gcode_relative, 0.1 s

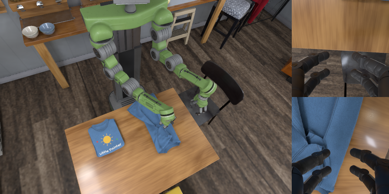R 563 57 95, -7 26 -96, -26 93 27, 35, tips 19 -26 146, 18 25 147, -18 25 147, -18 -26 146. L 585 263 170, 10 0 -99, -99 0 -10, 40, tips 18 28 147, 18 -28 146, -18 -28 146, -18 28 146. Base. Camera 863 -344 1205, -43 27 -86, 44 90 6

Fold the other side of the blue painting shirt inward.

T1 G91 G1 X-8.9 Y-8.5 Z1.3 A-0.9 B-0.5 C0.1 S35.4
T2 G91 G1 X0.0 Y0.0 Z0.0 A0.0 B0.0 C0.0 S40.2
